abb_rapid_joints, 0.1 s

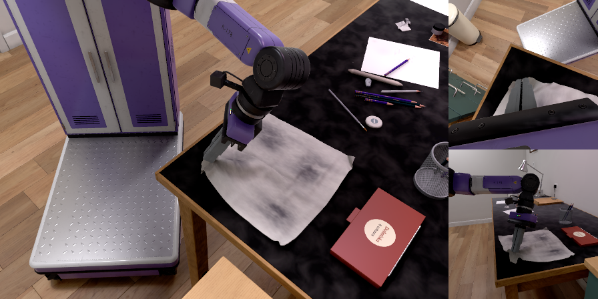R joints 54 -65 -86 93 -89 -103 -53, 407 384 806, -1 -48 -88, -99 13 -6, 1. Torso joints 408. Camera 920 382 1436, -64 4 -77, 5 100 1
MoveAbsJ [54.2,-65.2,-86.2,93.1,-89.4,-102.8,-52.8], vmax, fine, tool0;
g_MoveTo 1.3;
Set_torso [408.0];

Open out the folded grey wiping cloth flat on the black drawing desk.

MoveAbsJ [56.0,-65.5,-87.4,88.8,-92.4,-104.7,-50.6], vmax, fine, tool0;
g_MoveTo 2.0;
